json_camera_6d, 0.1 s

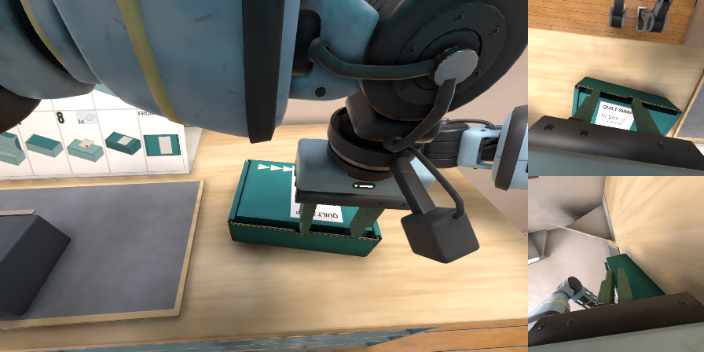R 113 -31 406, -98 12 16, 20 68 70, 7. L 88 64 271, 0 69 72, -100 -6 6, 56. Base. Head -3 46. Camera 1181, 0 -70 -72
{"right": {"position": [0.113, -0.031, 0.406], "rotation": [0.027, -0.718, 0.695, 0.204, 0.685, 0.700], "gripper": 0.007}, "left": {"position": [0.088, 0.064, 0.271], "rotation": [-0.080, 0.722, -0.687, -0.997, -0.058, 0.056], "gripper": 0.056}, "base": [0.000, 0.000, 0.000], "head": [-0.051, 0.800]}

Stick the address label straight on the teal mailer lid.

{"right": {"position": [0.113, -0.031, 0.407], "rotation": [0.028, -0.720, 0.694, 0.202, 0.684, 0.701], "gripper": 0.008}, "left": {"position": [0.090, 0.077, 0.266], "rotation": [-0.082, 0.721, -0.688, -0.997, -0.060, 0.056], "gripper": 0.070}, "base": [0.000, 0.000, 0.000], "head": [-0.050, 0.800]}
